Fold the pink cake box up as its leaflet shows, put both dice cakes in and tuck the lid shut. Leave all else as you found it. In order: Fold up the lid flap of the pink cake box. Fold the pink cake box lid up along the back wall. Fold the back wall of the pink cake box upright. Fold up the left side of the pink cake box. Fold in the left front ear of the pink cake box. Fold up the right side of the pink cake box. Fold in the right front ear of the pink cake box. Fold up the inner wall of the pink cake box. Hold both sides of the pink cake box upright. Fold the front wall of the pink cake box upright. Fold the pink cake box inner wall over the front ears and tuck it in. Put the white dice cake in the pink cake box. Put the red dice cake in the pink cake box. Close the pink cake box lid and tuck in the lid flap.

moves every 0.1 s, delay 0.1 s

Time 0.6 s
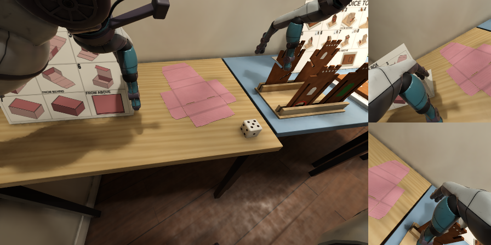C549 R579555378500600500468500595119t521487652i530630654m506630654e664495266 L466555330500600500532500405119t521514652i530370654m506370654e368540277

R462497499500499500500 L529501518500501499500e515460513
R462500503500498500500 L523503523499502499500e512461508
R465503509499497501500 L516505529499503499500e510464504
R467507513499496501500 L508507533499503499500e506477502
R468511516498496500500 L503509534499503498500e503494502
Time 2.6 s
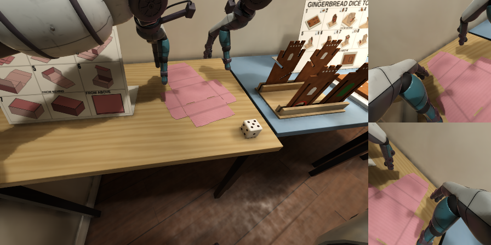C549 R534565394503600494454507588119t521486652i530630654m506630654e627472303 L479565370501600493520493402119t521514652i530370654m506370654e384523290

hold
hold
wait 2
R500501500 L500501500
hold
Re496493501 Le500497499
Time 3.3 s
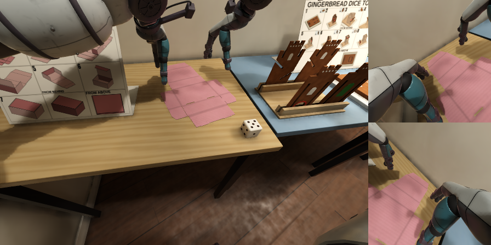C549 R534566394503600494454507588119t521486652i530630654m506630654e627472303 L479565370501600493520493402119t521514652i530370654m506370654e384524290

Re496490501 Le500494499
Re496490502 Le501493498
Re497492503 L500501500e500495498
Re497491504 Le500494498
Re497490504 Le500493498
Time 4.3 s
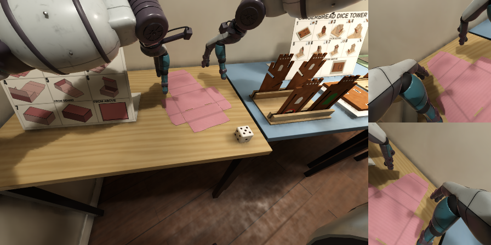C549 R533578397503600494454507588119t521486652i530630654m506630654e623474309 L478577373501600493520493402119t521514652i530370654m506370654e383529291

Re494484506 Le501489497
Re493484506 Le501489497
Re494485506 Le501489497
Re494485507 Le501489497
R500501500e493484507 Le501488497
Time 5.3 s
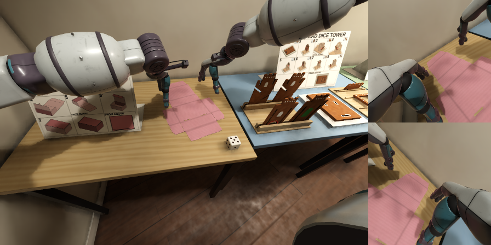C549 R531602403503600494454507588119t521486652i530630654m506630654e614482321 L476602379501600493520493402119t521514652i530370654m506370654e383541294

Re493487507 Le503486496
R501500500e493487506 Le503485495
Re493488506 Le504485495
Re493489506 Le505485495
Re493489505 Le505483494
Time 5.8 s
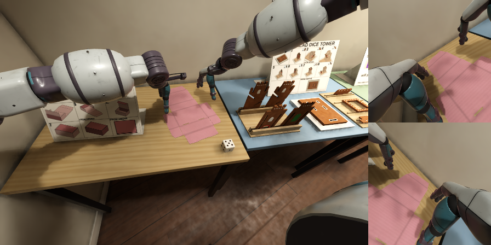C549 R530616407503600494454507588119t521486652i530630654m506630654e609489329 L475615383501600493520493402119t521514652i530370654m506370654e383547296

Re493491505 Le506483494
R500499500e494491504 Le507482493
Re494492503 L500499499e507484494
Re495494501 Le506487494
Re496497501 Le505491495
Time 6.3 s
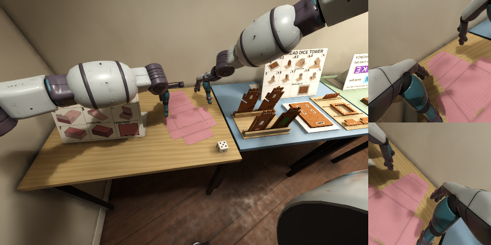C549 R527629414503600494454507588119t521486652i530630654m506630654e602496337 L472628390501600493520493402119t521514652i530370654m506370654e384551300

R500498501e498496499 L500498501e504491496
R500497500e498496499 Le504491497
L500498500
R500496501e500497499 Le502495497
hold
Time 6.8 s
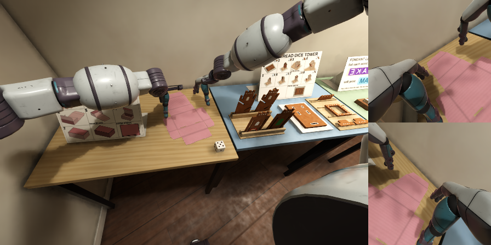C549 R526634417503600494454507588119t521486652i530630654m506630654e599500341 L471633394501600493520493402119t521514652i530370654m506370654e385553302

hold
hold
R500500500
hold
hold
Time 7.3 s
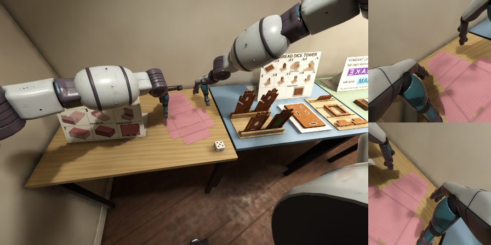C549 R526635418503600494454507588119t521486652i530630654m506630654e599501342 L471634394501600493520493402119t521514652i530370654m506370654e385553302

R501478493e520496489
R502456486e539494478 L500499500
R505441480e544487471
R508445474e534480471 Le500498500
R510452468e531479469
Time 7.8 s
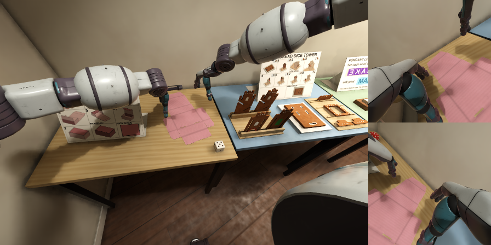C549 R527618413503600494454506588119t521486652i530630654m506630654e610499335 L471634395501600493520493402119t521514652i530370654m506370654e385553302

R512458464e533481466
R514462460499500499500e536487464
R516463457e536489462
R516466454
R515467454
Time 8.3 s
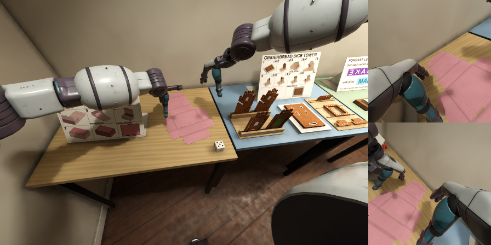C549 R534598394503600495454506588119t521486652i530630654m506630654e629491318 L471635395501600493520493402119t521514652i530370654m506370654e386553302

R513467455
R513466457
R513466457
R514466456
R515468457
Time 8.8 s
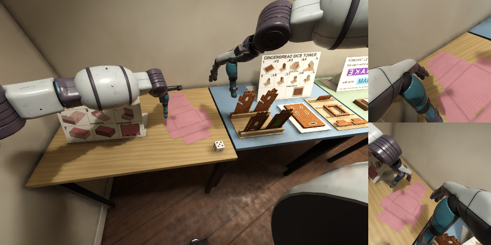C549 R541582371503600495454506588119t521486652i530630654m506630654e647493298 L471635395501600493520493402119t521514652i530370654m506370654e386553302

R514470459e532543470
R513472462e530560479
R513473464e525572488
R514470465e517572494
R515469461e508571500
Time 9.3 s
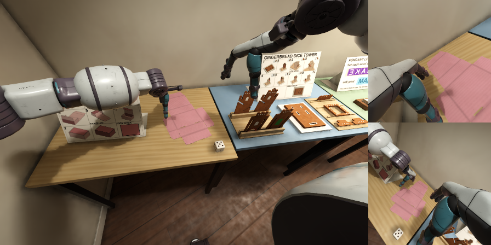C549 R548566352502600495454505588119t521486652i530630654m506630654e663519284 L471634394501600493520493402119t521514652i530370654m506370654e385553302

R514473462e502557503
R508484475e500529503
R503493491
hold
hold
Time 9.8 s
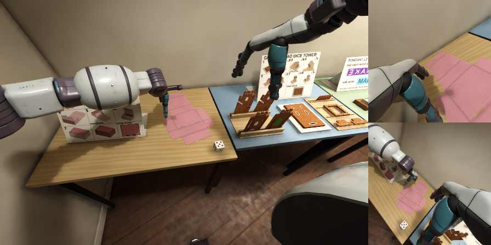C549 R552557340503600495454506588119t521486652i530630654m506630654e664545285 L471634395501600493520493402119t521514652i530370654m506370654e385553303

hold
hold
R500499499
R500498499
hold
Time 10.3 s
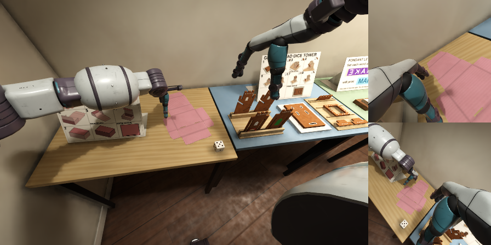C549 R552557340503600494454507588119t521486652i530630654m506630654e664543285 L471634395501600493520493402119t521514652i530370654m506370654e385553302

hold
hold
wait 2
R500501501500500501500
R499502503
R499503506499501502500
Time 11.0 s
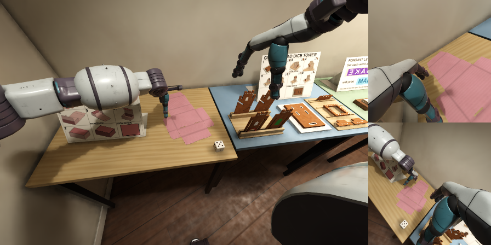C549 R552557340503600494454507588119t521486652i530630654m506630654e664543285 L471634395501600493520493402119t521514652i530370654m506370654e386553303

R499503508499501502500e498501502
R498504509499501503500e498507503
R497505511499501503500e498507504
R497506512499501503500e499510504
R497507514499501504500e496509505
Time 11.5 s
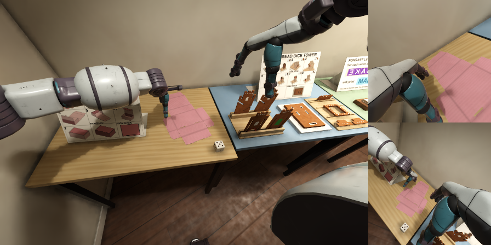C549 R551559344499600492455507589119t521486652i530630654m506630654e664545286 L471634394501600493520493402119t521514652i530370654m506370654e386553302

R496508516498501504500e497510506
R495509517498501505500e496511506
R494511519498501505500e496513507
R493513520498501505500e495512508
R492513522499501505500e494513510
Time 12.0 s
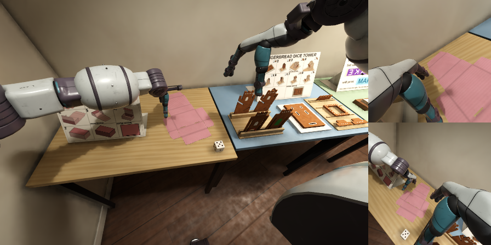C549 R549564352492599488456507589119t521486652i530630654m506630654e662550289 L471634395501600493520493402119t521514652i530370654m506370654e386553303

R491514522499501505500e494513510
R490517523498501504500e493511512
R489517524498501504500e493508512
R488519524498501504500e493508512
R487521524499501504500e492508512
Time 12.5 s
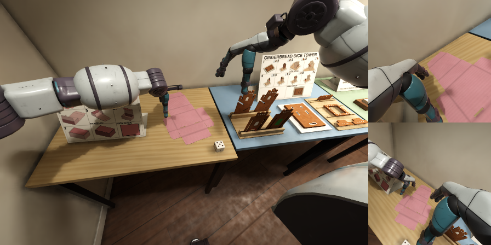C549 R543572364483597484457507590119t521486652i530630654m506630654e659556295 L471634394501600493520493402119t521514652i530370654m506370654e385553302

R486522525499501504500e491507513
R485523525499501503500e491505514
R484525525499500502500e490504516
R483525524500500502500e489503516
R483525524500500501500e489502516
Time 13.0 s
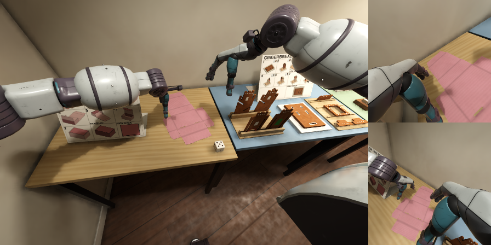C549 R536582375479596481457508590119t521486652i530630654m506630654e653560303 L471634394501600493520493402119t521514652i530370654m506370654e385553302

R484526523e488500517
R484526523e488499517
R484527522501500500500e488498517
R485526521501499499500e487496517
R486527521501499498500e487495517
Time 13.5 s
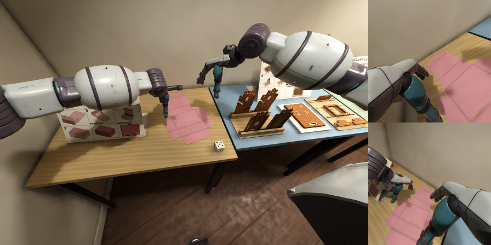C549 R527595387478596481457508590119t521486652i530630654m506630654e647560312 L471634394501600493520493402119t521514652i530370654m506370654e386553302

R488525521502499497500e487493517
R490525519502499497500e488492516
R492524519502499497500e488491515
R494521519503500496500e488490514
R496521518503500496500e488489514
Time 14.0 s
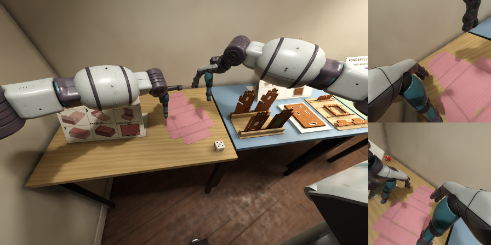C549 R521609398484597482455509589119t521486652i530630654m506630654e640557320 L471634394501600493520493402119t521514652i530370654m506370654e385553302

R498520517503499495500e489489513
R499518517503499496500e489488512
R501515517504499496500e490487510
R503515516504500495500e490489510
R504514515503500495500e491489510
